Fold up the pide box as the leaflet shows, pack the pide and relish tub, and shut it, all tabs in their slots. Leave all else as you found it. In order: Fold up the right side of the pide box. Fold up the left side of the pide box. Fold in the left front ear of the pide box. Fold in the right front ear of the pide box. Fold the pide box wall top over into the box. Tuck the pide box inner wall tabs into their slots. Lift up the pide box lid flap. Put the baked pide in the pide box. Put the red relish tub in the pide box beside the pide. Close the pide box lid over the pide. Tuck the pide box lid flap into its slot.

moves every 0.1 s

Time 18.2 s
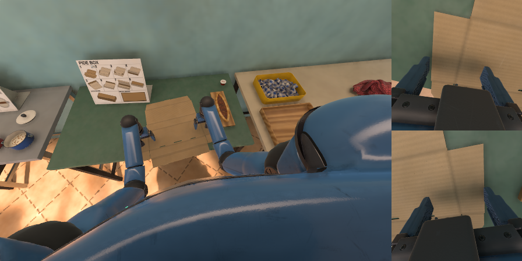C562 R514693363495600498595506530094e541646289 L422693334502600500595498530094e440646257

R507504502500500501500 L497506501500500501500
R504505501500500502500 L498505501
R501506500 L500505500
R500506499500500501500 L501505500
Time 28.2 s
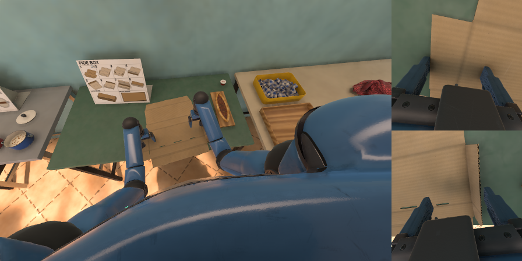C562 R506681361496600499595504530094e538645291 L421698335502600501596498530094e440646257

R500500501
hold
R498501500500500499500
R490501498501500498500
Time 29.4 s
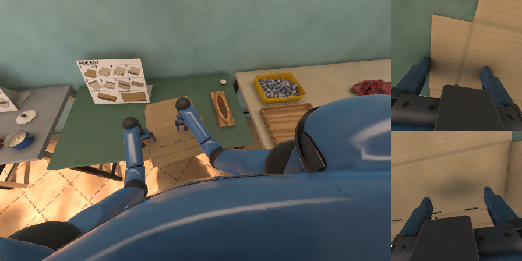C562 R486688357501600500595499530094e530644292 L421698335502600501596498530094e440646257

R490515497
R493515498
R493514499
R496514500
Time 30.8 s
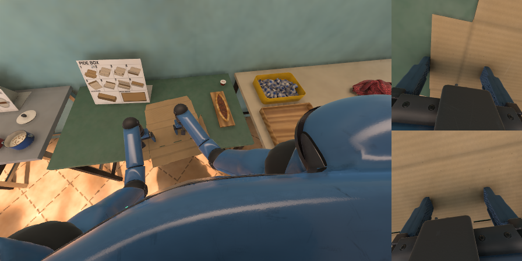C562 R482698356500600500595500530094e529643292 L421698335501600501595498530094e440646258

R501509500
hold
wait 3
L500502500500500499500
L501501500500500498500
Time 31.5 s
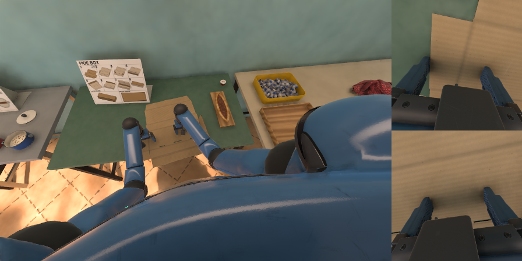C562 R482698356500600500595500530094e528643292 L421698335503600501595497530094e440646258

L502500501
L502500502
hold
hold
L501502502
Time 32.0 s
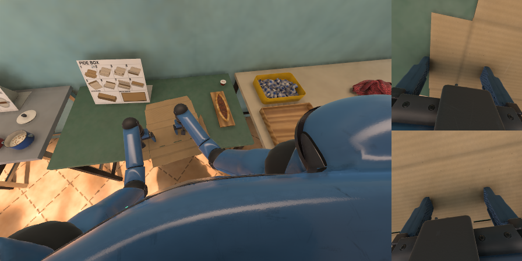C562 R482698356500600500595500530094e529643292 L422698335503600501595497530094e440646258

L501504501
L502504502
L503503502
L503500503
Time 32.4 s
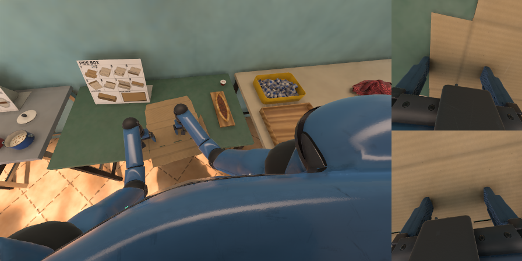C562 R482698357500600500595500530094e529643292 L422698335502600501595497530094e440646258

L503497503
L504494503
L504493502
L504494502
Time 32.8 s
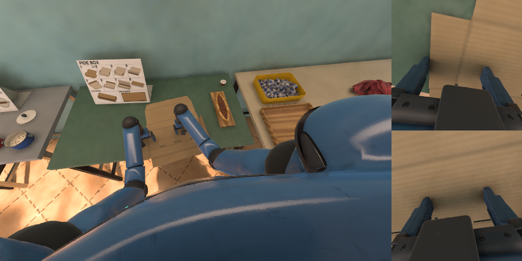C562 R482698356500600500595500530094e529643292 L422696335502600501595498530094e440646258

L505494502
L506493503
L506492503
L507493503
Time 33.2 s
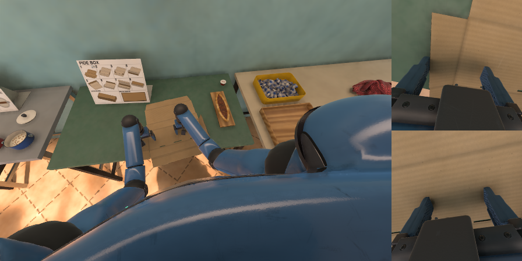C562 R482698356500600500595500530094e529643292 L423693335502600501595498530094e441646258

L507494503
L507494504
L507494504
L506497503
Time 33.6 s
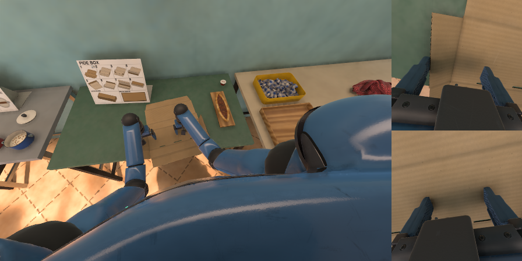C562 R482698357500600500595500530094e529643292 L424690336502600501595498530094e441646259

hold
hold
L506497503501500496500
L509494504502500493500
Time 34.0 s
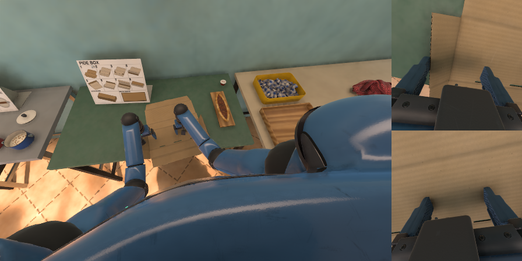C562 R482698357500600500595500530094e529643292 L425689336504600502595495530094e441646259

L509494505502500491500
L509494505503501490500
L509494505503501489500
L509494504503500489500
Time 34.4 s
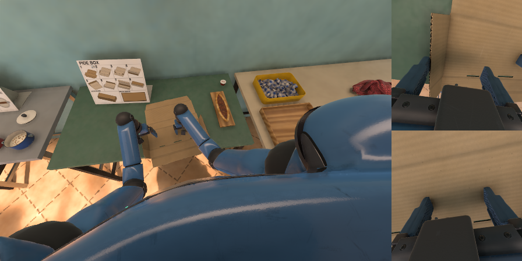C562 R482698357500600500595500530094e529643292 L428685337518598505594482529094e439645259

L508495503503500491500
L506495503502500492500
L506496503502500493500
L505497503501500495500
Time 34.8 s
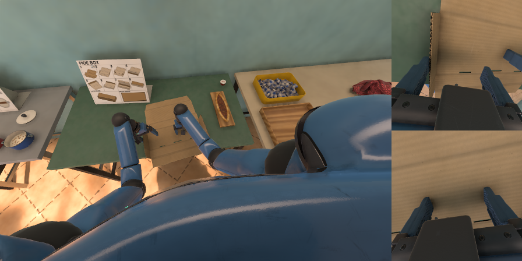C562 R482698356500600500595500530094e529643292 L431683338528596509591471529094e438645259

L503499502
hold
hold
L506501502500500501500
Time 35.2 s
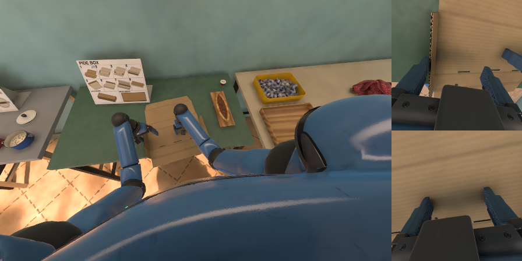C562 R482698356500600500595500530094e529643292 L431683338528596509591470529094e438645259

L511502502499500503500
L513503502499500504500
L513504503499500504500
L513505504498500503500
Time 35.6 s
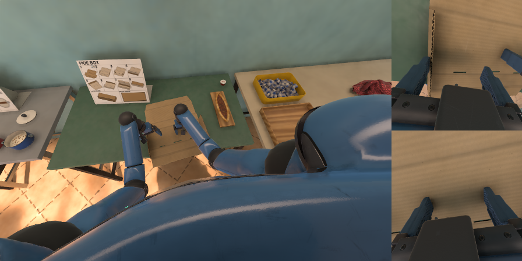C562 R482698356500600500595500530094e529643292 L436684339522597508593477529094e440646258

L512507504498500503500
L510508505498500504500
L510509505499500504500
L510509505499500504500
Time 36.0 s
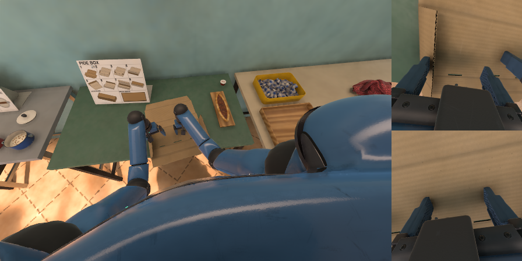C562 R482698356500600500595500530094e529643292 L441687340515599505594484529094e443645260

L508510504499500503500
L506509504
L504508503500500500500
hold
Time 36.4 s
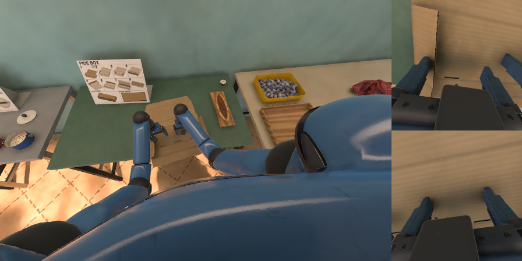C562 R482698357500600500595500530094e528643293 L443690341512599504595487530094e444645261

R500510500
hold
hold
L498500502
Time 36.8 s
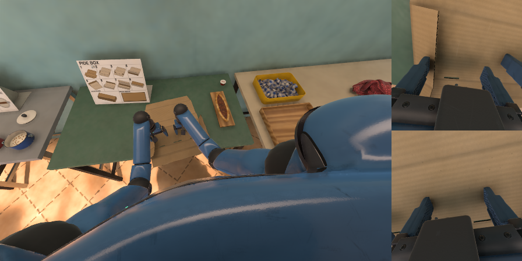C562 R482698357500600500595500530094e528643293 L443690341512599504595487529094e444645261

L495495501500500499500
L491492500500500500500
L488492499499500501500
R500509500 L486494498499500501500
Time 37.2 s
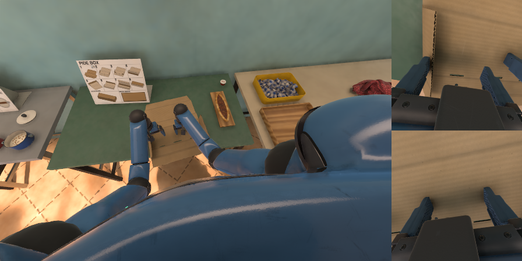C562 R482698357500600500595500530094e528643292 L439686340511599503595489530094e443645261

L484495497499500501500
L483496497499500502500
L484498497500500502500
L490500498500500501500
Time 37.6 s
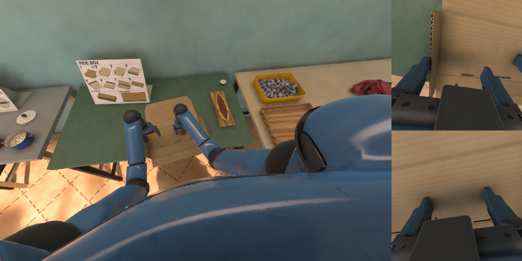C562 R482698356500600500595500530094e528643292 L432685338509600503595491530094e442645260

hold
hold
hold
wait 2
L499501503
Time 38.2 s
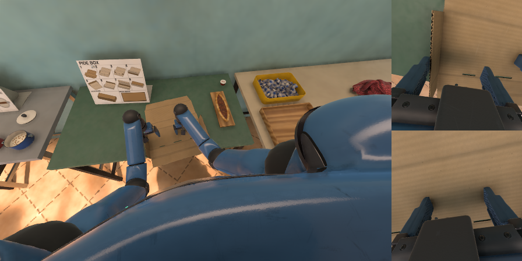C562 R482698356500600500595500530094e528643292 L432685338508600503595491530094e441645260

hold
hold
hold
L497495499499500503500
L494490494498500505500
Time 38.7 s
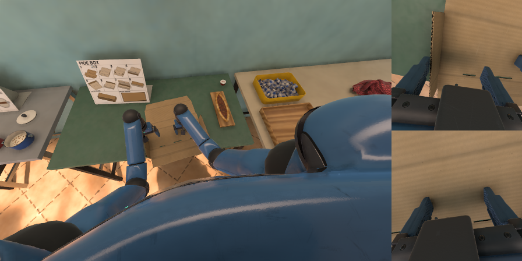C562 R482698356500600500595500530094e528643292 L431683337506600502595493530094e441645260

L488493486498500505500
L482498478
L479498475499500502500
R500509500 L479499477499500502500
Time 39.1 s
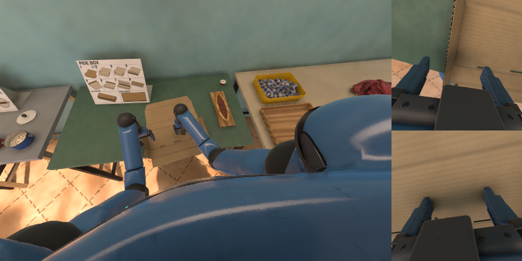C562 R482698356500600500595500530094e528643292 L424681328501600501595499530094e441647254

L487500487
hold
hold
hold
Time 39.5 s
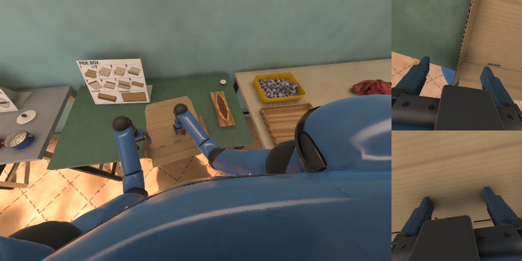C562 R482698356500600500595500530094e528643292 L421681325500600500595500530094e441648252

hold
L487504487500500501500
L475506472
L472505467
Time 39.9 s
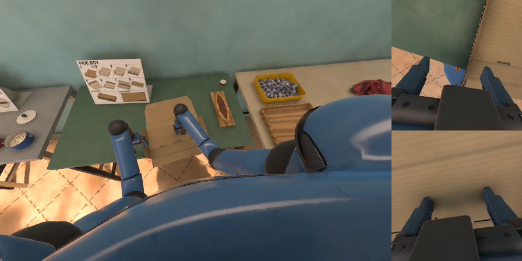C562 R482698356500600500595500530094e528643292 L416682318499600501595500530094e441649246

L480503478
L492502492
hold
hold
